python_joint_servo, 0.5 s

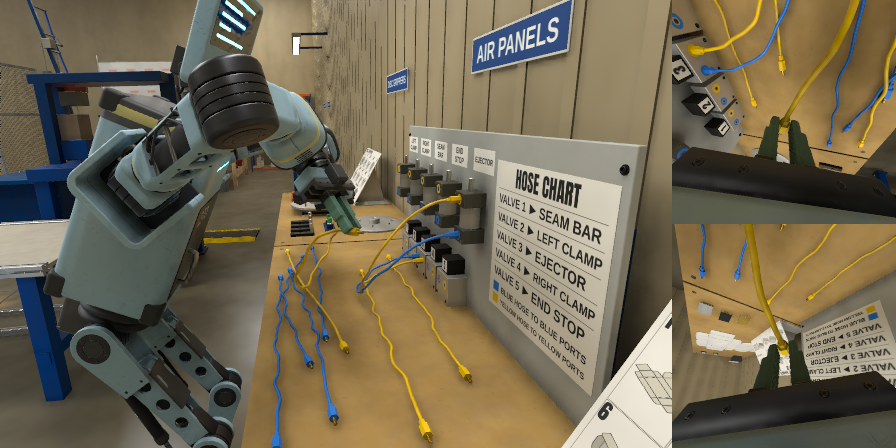R joints 151 49 -116 135 -104 108 -60, 429 -318 268, 40 -59 -70, 70 69 -18, 14. L joints 131 21 -109 114 -99 93 -16, 469 119 161, 31 34 -89, -92 33 -19, 14. Torso joints 421. Base. Camera 331 -1044 466, 10 96 -26, 99 -11 -3
right.servo_j([2.631, 0.850, -2.033, 2.364, -1.819, 1.885, -1.055])
right.gripper.move(0.014)
left.servo_j([2.293, 0.359, -1.901, 1.983, -1.727, 1.618, -0.278])
left.gripper.move(0.014)
torso.move(0.421)
base.move(0.000, 0.000, 0.000)

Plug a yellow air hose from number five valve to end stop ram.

right.servo_j([2.666, 0.636, -1.913, 2.417, -1.703, 1.859, -1.185])
right.gripper.move(0.000)
left.servo_j([2.325, 0.348, -1.789, 1.977, -1.817, 1.521, -0.473])
left.gripper.move(0.000)
torso.move(0.423)
